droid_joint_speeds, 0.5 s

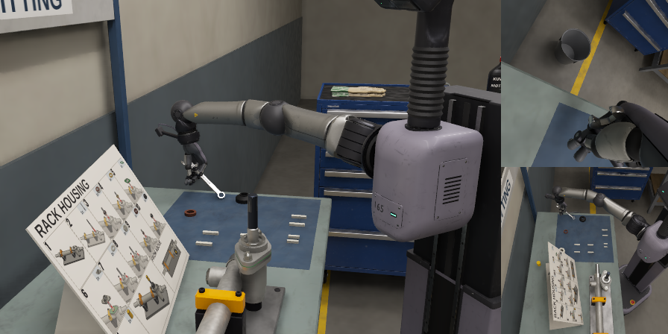R joints 111 81 60 36 100 98 -72, 324 -632 46, 43 39 -81, -79 -26 -55, 0, tips 13 51 100, 18 38 104, 4 34 102, -8 36 47. Torso joints 736. Base. Camera 782 759 572, -41 -86 -31, -90 43 -1

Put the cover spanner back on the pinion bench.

[-0.10, -0.05, -0.02, -0.07, 0.11, -0.04, -0.03, 0.99, 0.000, 0.000, 0.000, 0.000, 0.000, 0.000, 0.000, 0.000, 0.000, 0.000, 0.000, 0.000, 0.000, 0.000, 0.000, 0.000]
